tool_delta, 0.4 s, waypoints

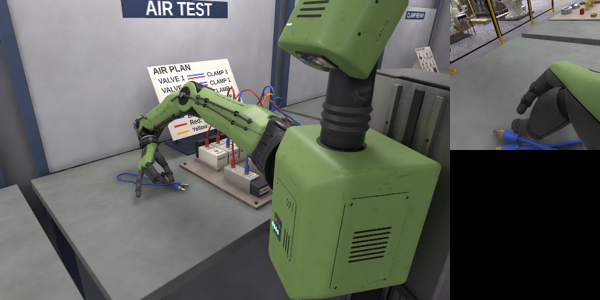R -182 476 861, 64 72 -28, -41 1 -91, 0, tips 19 35 125, 21 59 126, 6 33 91, -18 144 97. Base. Camera 1361, 0 39 92, 100 0 0

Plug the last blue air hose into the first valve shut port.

R496494499498499503500t500500500i500500500r500499500 B500500500
